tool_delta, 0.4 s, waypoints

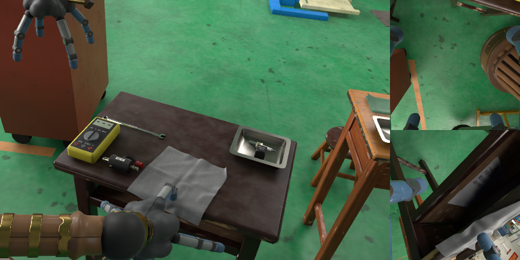R -3 743 543, 23 74 63, 25 -67 70, 121, tips 0 -70 179, 146 0 157, 0 71 178, -146 0 158. L -353 539 994, 0 100 0, 65 0 -76, 195, tips 0 110 179, 110 0 179, 0 -110 179, -110 0 179. Camera 1460, 6 63 77, 99 -10 0

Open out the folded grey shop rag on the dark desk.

R504513498498500500488t500505500i500500500m501492500r500500500 L500500500500500500500
